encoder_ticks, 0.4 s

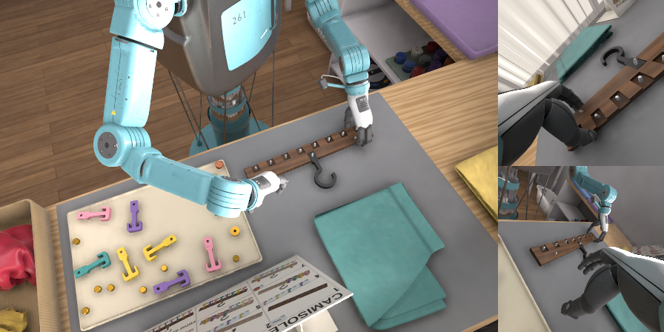R joints 24 49 -14 95 85 -84 -66, 428 -315 89, 0 1 -100, 17 98 1, 72, tips 15 4 124, 24 90 125, 6 90 125. L joints 28 12 -41 96 15 -68 16, 487 43 17, 0 0 -100, -88 47 0, 50, tips 15 -15 124, 19 -79 125, 6 -80 125. Torso joints 321. Base. Camera 651 -587 880, -34 35 -87, 77 63 -5
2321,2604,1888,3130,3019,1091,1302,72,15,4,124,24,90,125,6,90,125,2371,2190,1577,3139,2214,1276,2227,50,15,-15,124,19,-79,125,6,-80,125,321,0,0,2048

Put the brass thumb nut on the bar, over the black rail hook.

2309,2653,1915,3023,3080,1039,1125,50,15,11,124,24,80,125,6,82,125,2372,2190,1577,3139,2215,1275,2226,35,17,-49,115,19,-55,120,6,-67,122,321,0,0,2048
